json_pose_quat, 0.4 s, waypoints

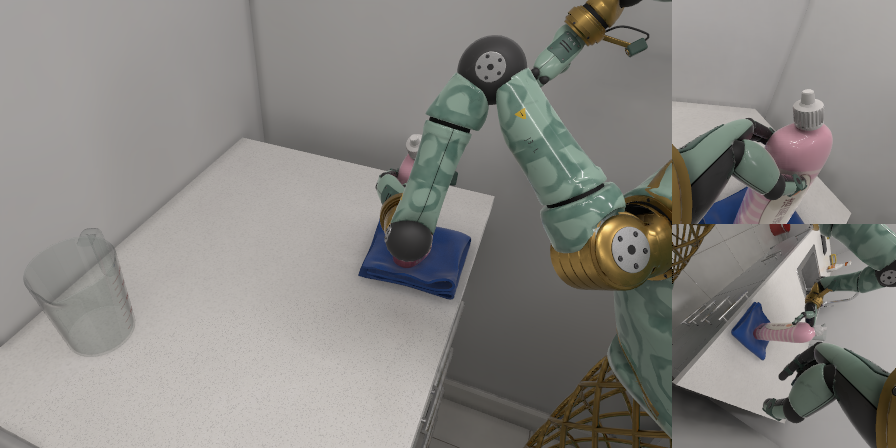R 430 20 261, 54 7 -84, -36 92 -16, 18, tips 13 18 104, 13 60 105, 6 37 62. L 365 246 174, 42 -83 -37, -89 -45 0, 44, tips 13 -16 104, 17 -73 107, 3 -72 105. Camera -196 599 632, 72 -27 -64, -36 -93 -1
{"right": {"position": [0.430, 0.020, 0.261], "rotation": [0.284, -0.201, 0.937, -0.026], "gripper": 0.018, "thumb": [0.013, 0.018, 0.104], "index": [0.013, 0.060, 0.105], "middle": [0.006, 0.037, 0.062]}, "left": {"position": [0.365, 0.246, 0.174], "rotation": [0.297, 0.704, -0.432, 0.479], "gripper": 0.044, "thumb": [0.013, -0.016, 0.104], "index": [0.017, -0.073, 0.107], "middle": [0.003, -0.072, 0.105]}}

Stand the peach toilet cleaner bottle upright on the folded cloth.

{"right": {"position": [0.429, 0.019, 0.261], "rotation": [0.285, -0.201, 0.937, -0.026], "gripper": 0.019, "thumb": [0.012, 0.018, 0.105]}, "left": {"position": [0.364, 0.246, 0.176], "gripper": 0.029, "thumb": [0.017, -0.054, 0.088], "index": [0.016, -0.053, 0.106], "middle": [0.003, -0.050, 0.100]}}
